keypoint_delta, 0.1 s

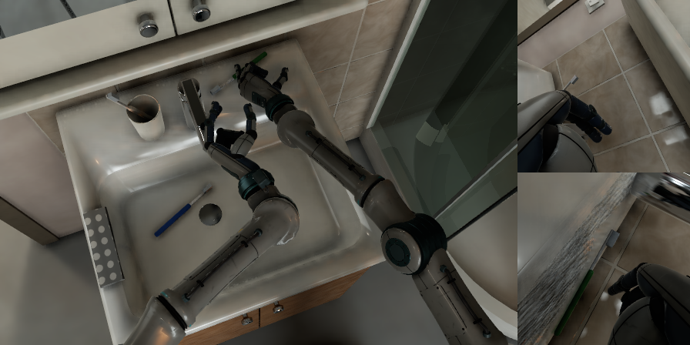R 4 1051 682, 15 27 95, -99 3 14, 65, tips 15 -10 122, 16 103 119, 6 37 87, -9 32 79, -18 32 70. L -49 838 456, 13 -9 99, 96 -25 -15, 45, tips 15 -18 122, 24 -77 123, 6 -78 123, -9 -32 79, -18 -32 70. Camera 1950, 0 93 37, 100 0 0

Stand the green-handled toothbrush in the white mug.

R500517505504500499495501500t500500500i500500500m500500501r500500500l500500500 L500500500504499500495501501t500500500i500500500m500500500r500500499l500499501
